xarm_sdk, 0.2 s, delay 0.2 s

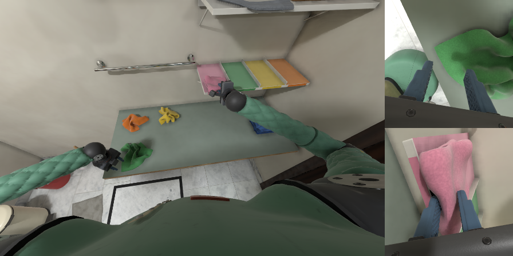R 699 -253 1147, 93 0 -37, 37 1 93, 26. L 460 387 848, 5 -6 -100, 85 -53 7, 46. Base. Head -9 54. Camera 132 -9 1603, 57 -9 -82, -15 -99 0
right.set_servo_cartesian([699.4, -253.4, 1147.1, 111.6, 0.4, 90.2])
right.set_gripper_position(199)
left.set_servo_cartesian([459.8, 386.6, 848.0, 175.8, 1.1, 58.1])
left.set_gripper_position(358)
base.move(0.0, 0.0, 0.0)
head.move(-8.6, 54.4)

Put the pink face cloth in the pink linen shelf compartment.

right.set_servo_cartesian([658.1, -232.0, 1151.4, 122.5, 6.0, 94.3])
left.set_servo_cartesian([460.2, 386.6, 848.0, 175.8, 1.1, 58.1])
head.move(-8.7, 54.3)
